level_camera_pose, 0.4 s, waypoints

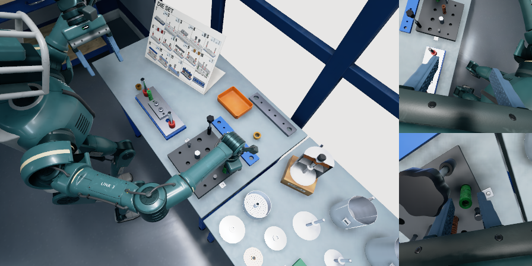R 111 875 325, 1 100 1, 37 1 -93, 38. L -274 512 506, 32 85 -41, -78 0 -62, 82. Base. Camera 1808, 0 88 48, 100 -1 0
R528719331501600501537501407038 L431628376532585459422500438082 B500500500

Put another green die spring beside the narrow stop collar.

R528722331501600501537501407038
